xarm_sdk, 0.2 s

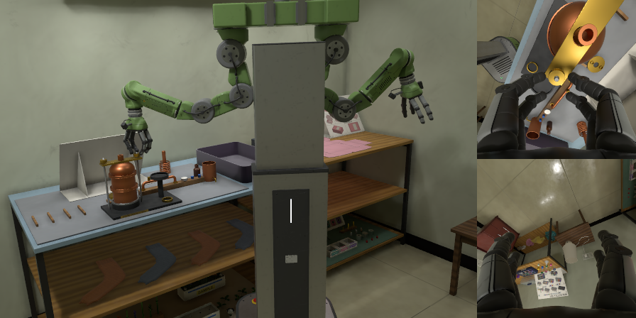R 105 -568 1134, 3 -34 -94, 100 8 0, 126, tips 18 -74 147, 18 74 147, -18 74 147, -18 -74 147. L 124 615 1026, 0 0 -100, 43 90 0, 34, tips 19 25 146, 18 -25 146, -18 -24 147, -18 25 147. Base. Camera -1645 190 1454, 96 0 -26, -1 -100 -4
right.set_servo_cartesian([104.8, -568.4, 1133.7, 179.9, 19.9, 94.7])
right.set_gripper_position(850)
right.move_thumb(18.4, -73.9, 146.6)
right.move_index(18.4, 73.7, 146.7)
right.move_middle(-18.4, 73.7, 146.7)
right.move_ring(-18.4, -73.7, 146.7)
left.set_servo_cartesian([124.1, 614.8, 1026.5, -179.9, -0.2, 154.3])
left.set_gripper_position(228)
left.move_thumb(18.8, 25.1, 146.4)
left.move_index(18.4, -24.7, 146.4)
left.move_middle(-18.4, -24.3, 146.6)
left.move_ring(-18.4, 24.5, 146.5)
base.move(0.0, 0.0, 0.0)

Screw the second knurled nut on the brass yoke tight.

right.set_servo_cartesian([104.9, -568.5, 1133.6, 179.8, 20.0, 94.7])
right.move_thumb(18.4, -73.8, 146.7)
right.move_index(18.4, 73.6, 146.7)
right.move_middle(-18.4, 73.6, 146.7)
right.move_ring(-18.4, -73.6, 146.7)
left.set_servo_cartesian([127.0, 624.4, 1026.0, -179.9, -0.2, 183.8])
left.set_gripper_position(231)
left.move_thumb(18.9, 24.8, 146.0)
left.move_index(18.4, -25.0, 146.2)
left.move_middle(-18.4, -24.5, 146.7)
left.move_ring(-18.4, 24.3, 145.9)
base.move(0.1, 0.0, 0.0)
